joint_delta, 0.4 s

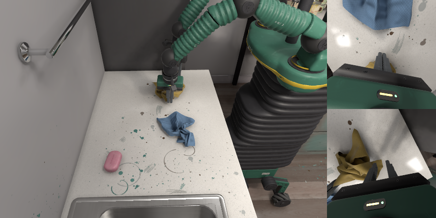R joints -14 55 2 86 -3 39 43, 539 -63 955, -1 -1 -100, -42 -91 1, 31. L joints -3 61 -2 75 19 46 72, 587 121 950, -2 -21 -98, 99 -12 0, 2. Torso joints 787. Base. Camera 643 957 1642, -2 -74 -67, -100 3 0

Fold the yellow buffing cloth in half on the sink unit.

R502534504490496471486500 L507498505503503499492499 B500500500
